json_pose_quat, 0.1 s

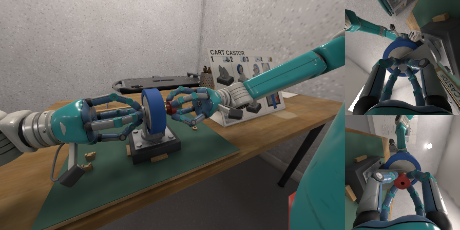R 339 -233 121, 30 95 0, 67 -21 71, 29, tips 0 -21 123, 21 0 123, 0 21 122, -22 0 123. L 364 -148 122, -30 -95 1, -19 5 -98, 16, tips 0 16 123, 14 0 123, 0 -14 123, -16 0 123. Base. Head -41 26. Camera 147 -61 226, 68 -60 -43, -66 -75 0
{"right": {"position": [0.339, -0.233, 0.121], "rotation": [0.167, -0.366, -0.605, -0.687], "gripper": 0.029, "thumb": [0.000, -0.021, 0.123], "index": [0.021, 0.000, 0.123], "middle": [0.000, 0.021, 0.122], "ring": [-0.022, 0.000, 0.123]}, "left": {"position": [0.364, -0.148, 0.122], "rotation": [0.177, -0.038, -0.704, 0.687], "gripper": 0.016, "thumb": [0.000, 0.016, 0.123], "index": [0.014, 0.000, 0.123], "middle": [0.000, -0.014, 0.123], "ring": [-0.016, 0.000, 0.123]}, "base": [0.000, 0.000, 0.000], "head": [-0.721, 0.449]}

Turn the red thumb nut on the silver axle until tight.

{"right": {"rotation": [0.318, -0.494, -0.505, -0.632], "gripper": 0.015, "thumb": [0.000, -0.005, 0.115], "index": [-0.003, 0.000, 0.110], "middle": [0.000, -0.001, 0.111], "ring": [0.001, 0.000, 0.111]}, "left": {"gripper": 0.001, "thumb": [0.001, 0.005, 0.118], "index": [0.003, -0.001, 0.118], "middle": [0.005, 0.001, 0.115], "ring": [-0.003, -0.003, 0.116]}}
